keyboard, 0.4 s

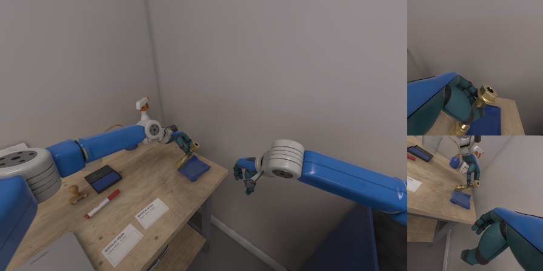R 136 437 363, 0 100 -1, -31 0 95, 50, tips 15 15 124, 21 79 125, 4 79 125. L -60 455 569, 60 79 -16, -12 -10 -99, 17, tips 13 -29 124, 23 -61 125, 6 -62 125. Base. Head -3 33. Camera 629, 0 55 84, 100 0 0

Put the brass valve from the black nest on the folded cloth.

L> d24 f21 j16 x15
